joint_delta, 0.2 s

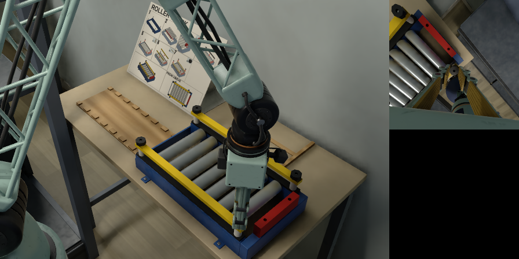R joints 32 21 130 0 29 19, 493 -285 143, 0 0 -100, -77 -64 0, 29. Torso joints 55. Camera -42 -694 990, 52 55 -65, 73 -68 0

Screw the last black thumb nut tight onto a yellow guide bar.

R500502502500497710492
